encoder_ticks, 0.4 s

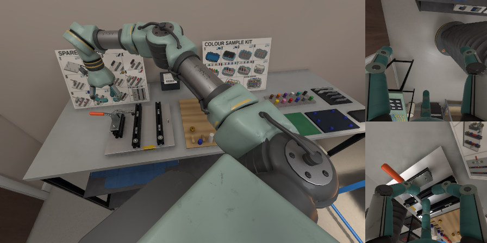R joints 102 16 -106 55 -106 103 -79, 638 -143 156, 0 0 -100, -12 -99 0, 27, tips 0 -22 132, 19 10 132, -18 11 133. L joints -2 127 24 125 -79 100 -80, 307 334 323, 0 0 -100, 0 -100 0, 142, tips 0 82 147, 71 -41 147, -71 -41 147. Torso joints 378. Base. Head -43 49. Camera 83 -51 550, 48 -45 -75, -68 -74 0
3205,2227,837,2673,847,3222,1152,27,0,-22,132,19,10,132,-18,11,133,2021,3498,2319,3466,1146,3189,1142,142,0,82,147,71,-41,147,-71,-41,147,378,0,0,2048,1563,2603

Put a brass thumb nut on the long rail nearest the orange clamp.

3208,2225,835,2668,848,3227,1147,30,0,-24,135,21,12,135,-20,12,135,2021,3498,2319,3466,1146,3189,1142,142,0,82,147,71,-41,147,-71,-41,147,378,0,0,2048,1563,2603
